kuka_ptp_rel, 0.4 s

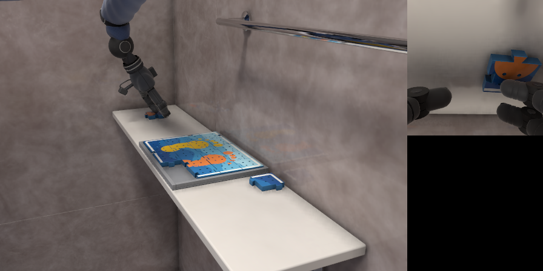R joints 100 2 -108 100 -71 -23 97, 770 205 28, 49 6 -87, -2 100 6, 54, tips 0 -39 163, 15 38 164, -15 37 163. Torso joints 580. Base. Camera 393 -1073 403, 36 87 -33, 92 -38 0

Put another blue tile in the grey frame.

PTP_REL {A1 3.08, A2 -0.44, A3 -1.91, A4 1.31, A5 1.76, A6 2.26, A7 1.65}
GRIP(52.6)
